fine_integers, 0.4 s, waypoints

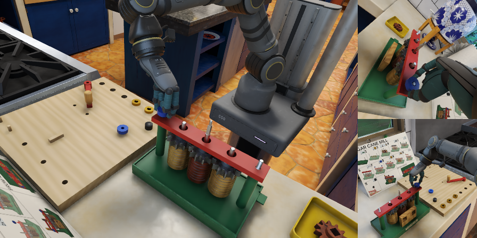R 528 -18 163, 0 0 -100, 26 97 0, 12, tips 8 22 105, 18 57 105, 5 37 62. Base. Camera 846 267 471, -63 -48 -61, -67 74 11
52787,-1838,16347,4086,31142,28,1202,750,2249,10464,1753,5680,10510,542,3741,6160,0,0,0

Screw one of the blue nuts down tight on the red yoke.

52775,-1886,16387,4096,31134,18,1780,1228,1679,10484,1291,6152,10522,539,3739,6168,20,-6,0
